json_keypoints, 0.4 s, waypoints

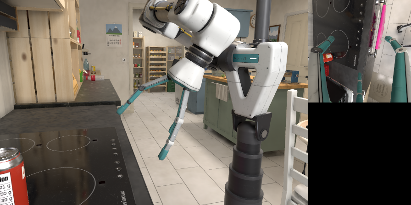R 538 123 129, 39 -31 -87, -67 54 -50, 175, tips 0 -96 199, 83 48 199, -83 48 199. Camera 785 605 325, -45 -86 -22, -89 46 1
{"arm": {"points": [491.0, 160.4, 233.2, 603.4, 69.6, 178.0, 472.0, 175.6, 80.5], "thumb": [0.0, -96.3, 199.4], "index": [83.3, 48.1, 199.3], "middle": [-83.0, 47.7, 199.2]}}

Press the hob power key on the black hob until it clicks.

{"done": true}
